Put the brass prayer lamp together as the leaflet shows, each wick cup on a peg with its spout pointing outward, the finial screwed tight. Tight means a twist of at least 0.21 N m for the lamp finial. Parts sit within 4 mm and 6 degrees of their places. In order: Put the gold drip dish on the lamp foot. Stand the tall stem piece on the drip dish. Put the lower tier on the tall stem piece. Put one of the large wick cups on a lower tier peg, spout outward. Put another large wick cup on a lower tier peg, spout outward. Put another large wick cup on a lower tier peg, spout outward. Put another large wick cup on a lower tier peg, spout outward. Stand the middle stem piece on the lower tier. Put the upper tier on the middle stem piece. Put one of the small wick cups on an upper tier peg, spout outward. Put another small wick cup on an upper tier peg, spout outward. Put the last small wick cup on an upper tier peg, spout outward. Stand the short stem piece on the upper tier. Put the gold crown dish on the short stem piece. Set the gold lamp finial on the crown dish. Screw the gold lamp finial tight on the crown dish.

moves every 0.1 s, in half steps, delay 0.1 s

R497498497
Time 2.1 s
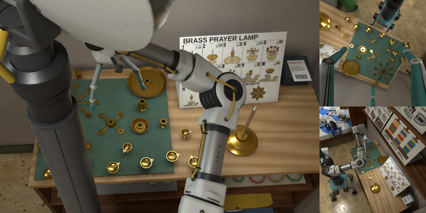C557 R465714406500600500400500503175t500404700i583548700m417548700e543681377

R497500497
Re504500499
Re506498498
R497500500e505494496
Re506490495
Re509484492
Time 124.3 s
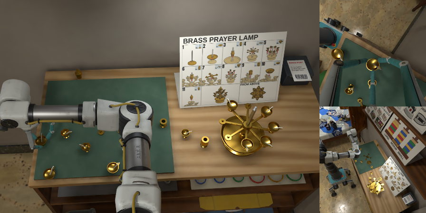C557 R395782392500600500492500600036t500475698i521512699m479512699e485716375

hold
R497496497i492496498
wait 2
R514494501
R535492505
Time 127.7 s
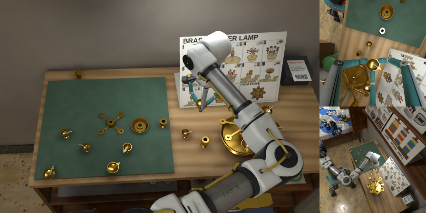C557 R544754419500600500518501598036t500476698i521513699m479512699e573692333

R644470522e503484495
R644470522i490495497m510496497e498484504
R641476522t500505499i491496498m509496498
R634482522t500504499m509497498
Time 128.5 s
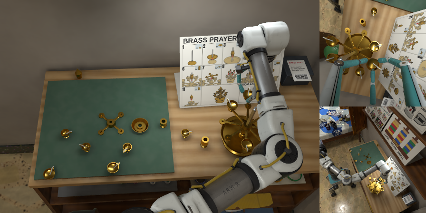C557 R585750427500600499518501598036t500476699i521513699m479512699e572689335

R513516500t500502499i494498498m506498498
R502512499t500501500i495498499m505498499
Ri496499499m504499499
Rt500502500i494498499m506498499
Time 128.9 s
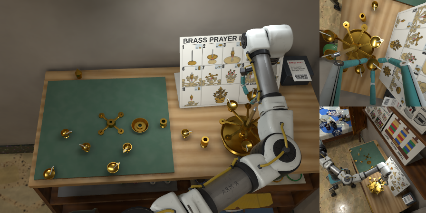C557 R588752427501600500518500598036t500475699i521513699m479512699e572690336

R497498497t500503499
Rt500502499i495498499m505498499
R497498497501500502500t500501499i496499499m504499499
Rt500499500i497499499m503499499
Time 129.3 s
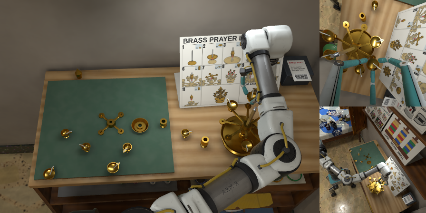C557 R588753427501600500519500598036t500475699i521513699m479513699e572690336

R497496497t500502500i495498499m506498499
Rt500505499i491497498m508496498
Rt500507498i490496497m510495497
Rt500505499i491496498m509496498
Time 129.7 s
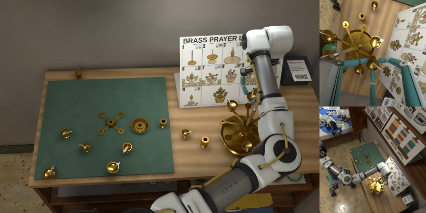C557 R588753427500600500518500598036t500476699i521513699m479512699e572690336

Rt500503499i493497498m507497498
Rt500502500i494497499
R496494495t500502500m506498499
Ri495498499
Rt500502500m505498499
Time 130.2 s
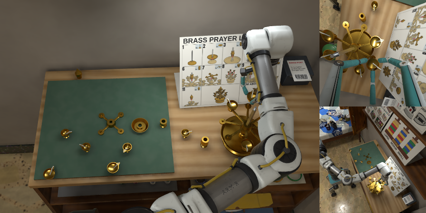C557 R588753427500600500518500598036t500475699i521513699m479512699e572690336

Rt500501500i496499499m504499499
Rt500499500i498499499m503499499
Ri499500500m502500500
Ri499500500m501500500
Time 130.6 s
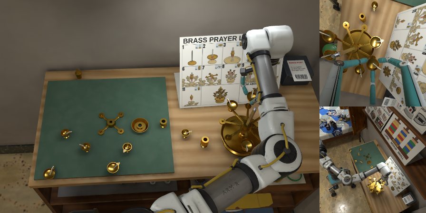C557 R588753427500600500518500598037t500475699i521513699m479513699e572690335

R497504497t500502499i497498499m502498499
R497516497500502500500t500503499i495497499m504497499
R496528498t500505499i494496498m506497498
R497536500t500506499i492496498m508496498
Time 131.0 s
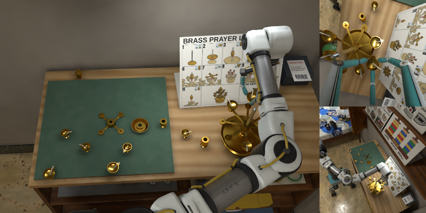C557 R588753427500600500519500598037t500475699i521512699m478512699e572690335

R497534500
R497530497t500504499i493496498m507496498
R497522497i495497499m505497499
R497518497t500502500i496498499m504498499
